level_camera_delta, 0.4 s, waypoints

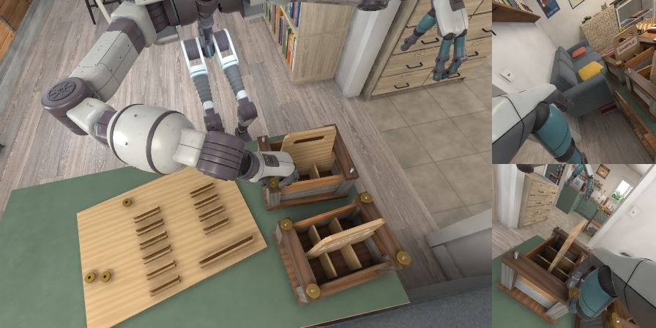R 34 611 294, 1 100 1, 98 -1 21, 17, tips 19 38 153, 34 74 154, 9 77 154. L 478 477 605, 1 100 0, -34 0 94, 119, tips 21 14 152, 30 -130 154, 6 -130 154. Camera 1523, -6 86 50, 100 7 0

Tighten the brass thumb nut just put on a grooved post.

R501499502500559498485t507530489i497485495m499484493 L500500501500500500500
